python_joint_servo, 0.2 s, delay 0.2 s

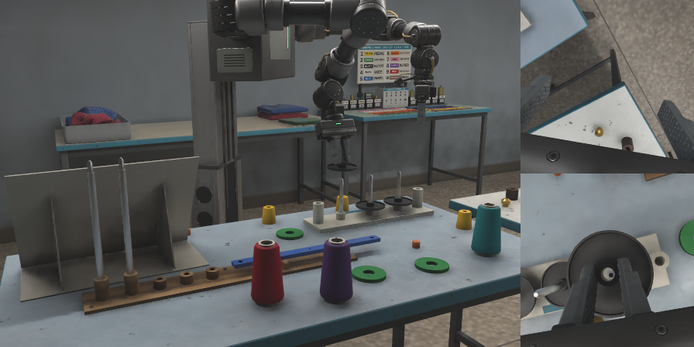R joints 93 -10 -138 125 -76 -23 96, 376 -173 196, 29 -35 -89, -76 -65 1, 23. L joints 90 31 -102 84 -78 2 144, 573 264 273, 0 0 -100, 0 100 0, 110. Torso joints 884. Camera 649 -1589 485, -34 91 -22, 94 35 -2
right.servo_j([1.618, -0.176, -2.406, 2.184, -1.318, -0.395, 1.675])
right.gripper.move(0.023)
left.servo_j([1.577, 0.533, -1.780, 1.471, -1.367, 0.026, 2.511])
left.gripper.move(0.110)
torso.move(0.884)

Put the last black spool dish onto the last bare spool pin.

right.servo_j([1.568, -0.190, -2.429, 2.145, -1.319, -0.438, 1.668])
right.gripper.move(0.017)
left.servo_j([1.577, 0.535, -1.779, 1.474, -1.367, 0.026, 2.513])
